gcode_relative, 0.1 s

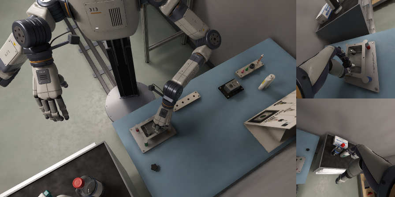R 543 -154 551, 0 0 -100, 100 0 0, 96, tips 15 -12 123, 21 106 124, 4 106 125, -13 107 122, -28 104 102. L 502 165 109, 0 1 -100, -80 59 0, 24, tips 16 -28 124, 24 -67 125, 6 -67 124, -10 -43 56, -22 -42 51. Base. Camera 907 81 1156, -47 4 -88, 15 99 -4

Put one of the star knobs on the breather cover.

T2 G91 G1 X0.0 Y0.0 Z0.0 A0.1 B0.0 C-6.8 S9.1
T2 M100 (thumb) -1.0 -0.5 -0.7
